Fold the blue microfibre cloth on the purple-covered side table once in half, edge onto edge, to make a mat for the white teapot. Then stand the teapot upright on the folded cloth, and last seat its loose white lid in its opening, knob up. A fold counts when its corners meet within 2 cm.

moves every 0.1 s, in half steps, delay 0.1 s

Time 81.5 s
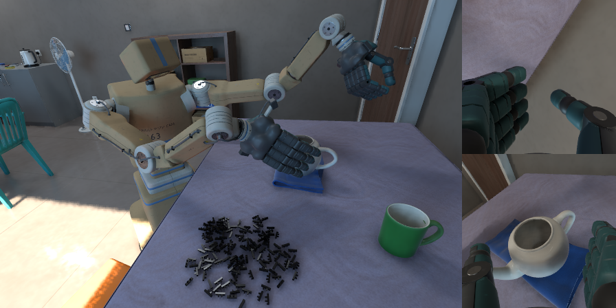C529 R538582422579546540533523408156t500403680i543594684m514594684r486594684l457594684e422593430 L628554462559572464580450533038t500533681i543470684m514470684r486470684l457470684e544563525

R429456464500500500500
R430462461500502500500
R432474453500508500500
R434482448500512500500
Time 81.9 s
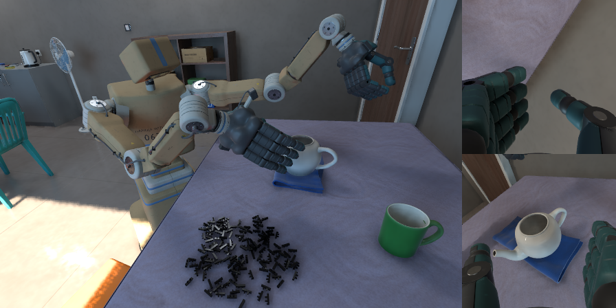C529 R524573414580547538531522408156t500403681i543594684m514594684r486594684l457594684e414595423 L628554462559572464580450533038t500533681i543470684m514470684r486470684l457470684e544563525

R437490446502514499500
R441490448502514499500
R445490451500514500500
R449488453500514500500
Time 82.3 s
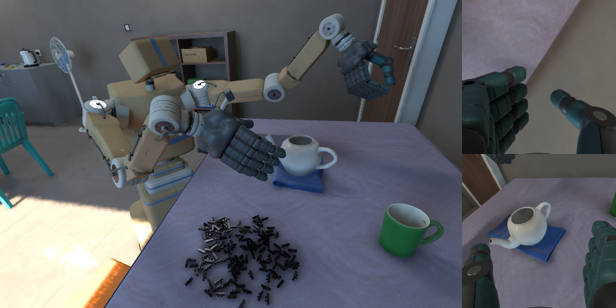C529 R511571402584546529520523405156t500403681i543594684m514594684r486594684l457594684e405598416 L628554462559572464580450533038t500533681i543470684m514470684r486470684l457470684e544563525

R449490455500514500500
R451490458500512500500
R455492461500510500500
R459490463500510500500
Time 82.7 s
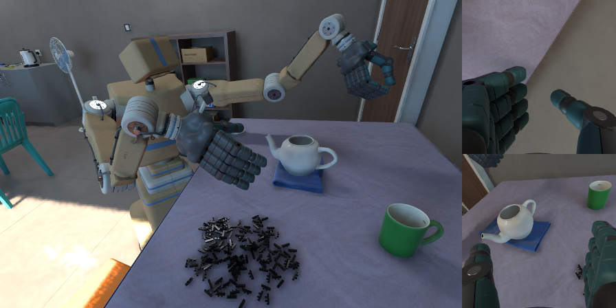C529 R502570393586546521511523403156t500404681i543594684m514594684r486594684l457594684e398599413 L628554462559572464580450533038t500533681i543470684m514470684r486470684l457470684e544563525

R460492465500510500500
R465492469500510500500
R479494482
hold
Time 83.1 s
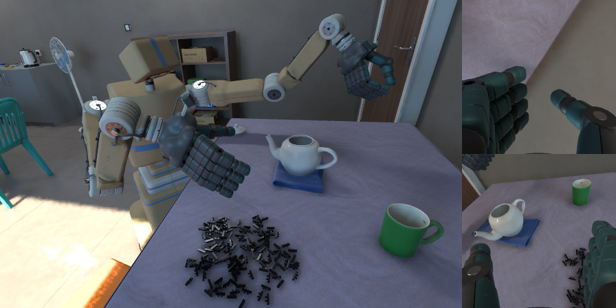C529 R494569385587547514504523403156t500404681i543594684m514594684r486594684l457594684e391600409 L628554462559572464580450533038t500533681i543470684m514470684r486470684l457470684e544563525

hold
R497496502
hold
R496498500 L496496500
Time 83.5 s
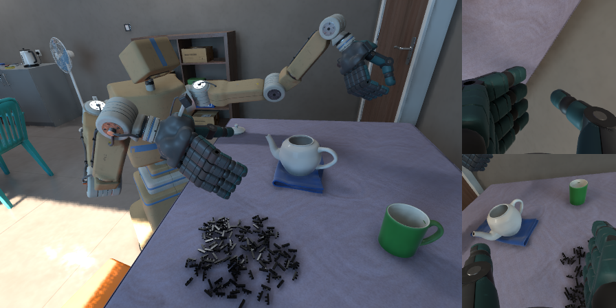C529 R493569385587547514503523403156t500404681i543594684m514594684r486594684l457594684e390599409 L628554462559572464580450533038t500533681i543470684m514470684r486470684l457470684e544563525

Re506498506 L497498502e496498489
L497498502e497496490
Le495496491
Re503496510 Le495496491
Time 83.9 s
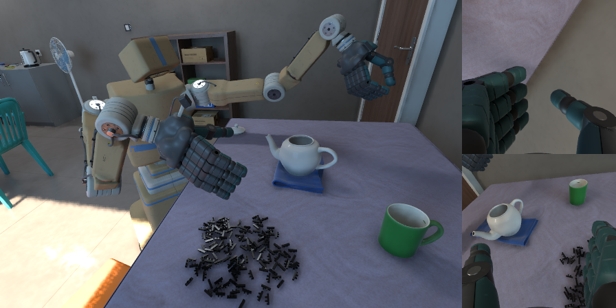C529 R493569385587546514504523403156t500404681i543594684m514594684r486594684l457594684e390599409 L628554462560572464580450533038t500533681i543470684m514470684r486470684l457470684e544563526

Re504494511 Le496496493
R498498501e502492512 Le494494494
Re502490515 Le494492494
Re502488515 L497498502e495492496
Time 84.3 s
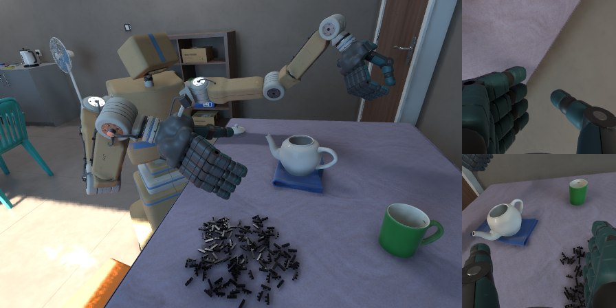C529 R493569385587546514504522403156t500404681i543594684m514594684r486594684l457594684e389598411 L628554462560572464580450533038t500533681i543470684m514470684r486470684l457470684e544562527

Re500486516 Le494490497
Re500486516 Le494490497
R497498502e501484518 Le494488497
Re499482519 Le494488497
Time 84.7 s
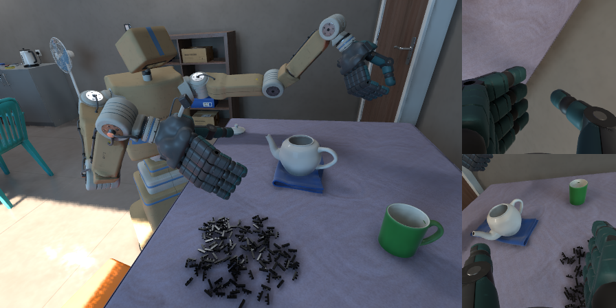C529 R493569385587546514504522403156t500404681i543594684m514594684r486594684l457594684e388595414 L629554462560572464580450533038t500533681i543470684m514470684r486470684l457470684e543560530

Re499480519 Le492486498
Re499478519 Le492486498
Re500476521 L495498503e492484498
Re500474521 Le492482498
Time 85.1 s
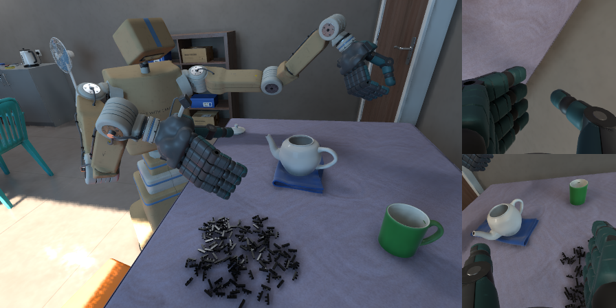C529 R493569385587546514504523403156t500404681i543594684m514594684r486594684l457594684e387592417 L628554462560572464580450533038t500533681i543470684m514470684r486470684l457470684e542557533

Re500474521 Le491482496
Re499474519 Le490484494
Re501474518 Le490482494
Re501472518 Le490480494
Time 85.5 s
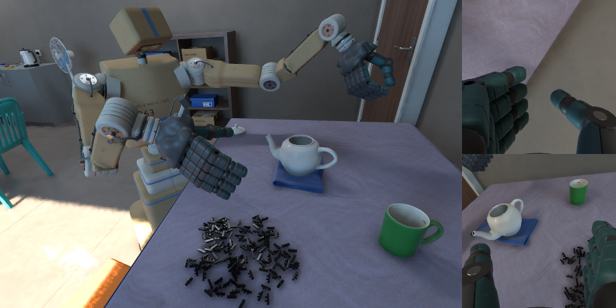C529 R493569385587546514504523403156t500404681i543594684m514594684r486594684l457594684e385587421 L628554462560572464580450533038t500533681i543470684m514470684r486470684l457470684e541553535

Re501470518 Le490480494
Re501470518 Le489480492
R497498502e501470518 L497496502e489480492
Re503468517 Le490480490
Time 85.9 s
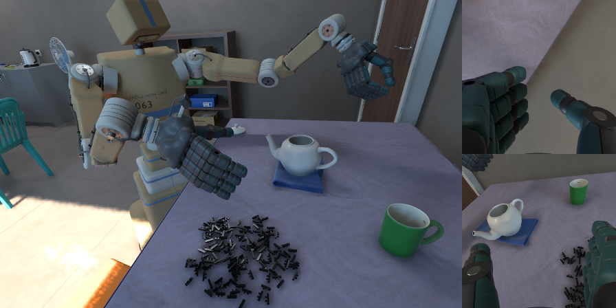C529 R493569385588546514504523403156t500404681i543594684m514594684r486594684l457594684e384582425 L628554462560572464580450533038t500533681i543470684m514470684r486470684l457470684e540549538

Re502468515 Le490480490
Re503466514 Le490480490
R497496502e503466514 Le490478490
Re503464514 Le490478490
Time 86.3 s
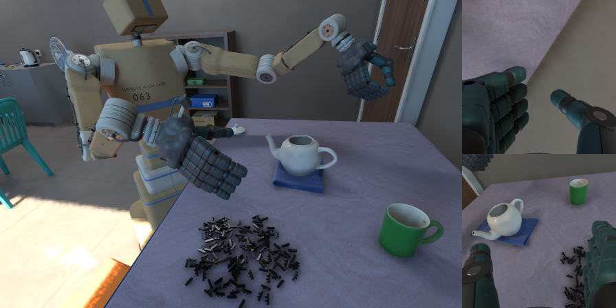C529 R493569385588546514504523403156t500404681i543594684m514594684r486594684l457594684e383575430 L628554462560572464580450533038t500533681i543470684m514470684r486470684l457470684e538544540

Re503464514 Le489478488
Re504462511 L497494502e489476488
Re504462511 Le489476488
Re504460511 Le489476488
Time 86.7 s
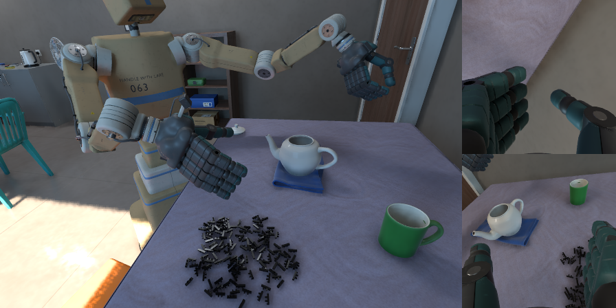C529 R493569385588546514503523403156t500404681i543594684m514594684r486594684l457594684e382570432 L628554462560572464580450533038t500533681i543470684m514470684r486470684l457470684e536541541

Re504460511 Le489474488
R495496503e505458509 Le489474488
Re505456509 Le488474486
Re507454508 L495494503e488472486
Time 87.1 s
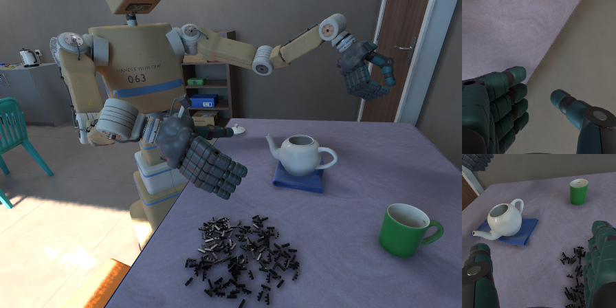C529 R493569385588546514504523403156t500404681i543594684m514594684r486594684l457594684e382564435 L628554462560572464580450533038t500533681i543470684m514470684r486470684l457470684e534536542

Re508454507 Le489472485
Re507454505 Le488472484
R497494502e508458502 Le490476483
R497494502e508464502 Le493478483
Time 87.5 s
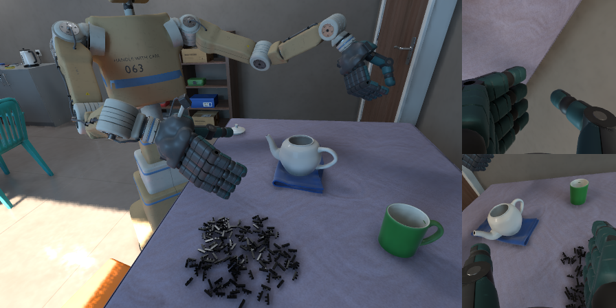C529 R493569385588546514504523403156t500404681i543594684m514594684r486594684l457594684e381556438 L628554462560572464580450533038t500533681i543470684m514470684r486470684l457470684e532531543

Re509466500 Le493480483
Re509466500 Le492480482
Re510468497 L497492502e494480481
Re510472497 Le495482482
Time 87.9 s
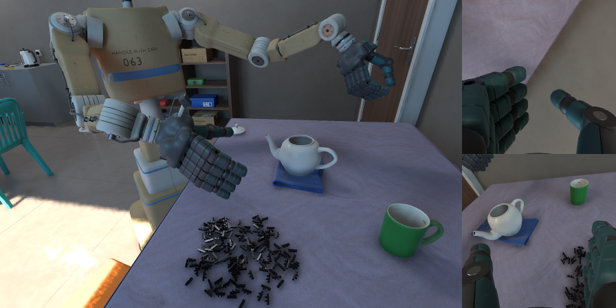C529 R493569385588546514503523403156t500404681i543594684m514594684r486594684l457594684e381551439 L628554462560572464580450533038t500533681i543470684m514470684r486470684l457470684e531528543

Re510474497 Le495484482
hold
Re509478495 Le496488481
R497494502
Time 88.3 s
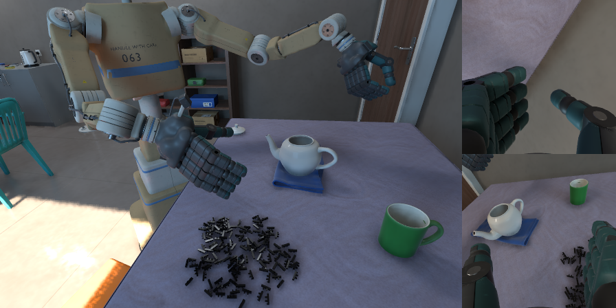C529 R493569385588546514503523403156t500404681i543594684m514594684r486594684l457594684e381548440 L628554462560572464580450533038t500533681i543470684m514470684r486470684l457470684e530526543

hold
hold
hold
L468500516505502504500
